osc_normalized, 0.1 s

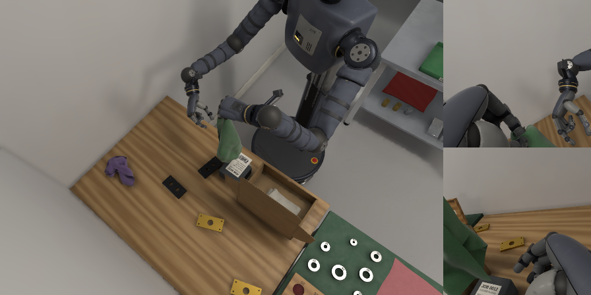R 576 -36 263, -31 76 -57, 93 38 0, 22, tips 15 21 124, 15 72 125, 7 44 74, -10 41 66, -21 39 59. L 562 108 503, 14 -35 -93, -36 85 -38, 0, tips 15 -39 123, 17 -52 124, 7 -45 62, -10 -43 56, -22 -42 51. Base. Camera 847 604 1386, -20 -40 -89, -84 54 -5

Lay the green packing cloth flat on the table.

[0.007, 0.048, -0.023, 0.013, 0.003, -0.017, 0.55, 0.000, 0.000, 0.000, 0.000, 0.000, 0.000, 0.000, 0.000, 0.000, 0.000, 0.000, 0.000, 0.000, 0.000, 0.000, 0.000, 0.000, 0.000, 0.000, 0.000, 0.000, 1.00, 0.000, 0.000, 0.000, 0.000, 0.000, 0.000, 0.000, 0.000, 0.000, 0.000, 0.000, 0.000, 0.000, 0.000, 0.000, 0.000, 0.000, 0.000]
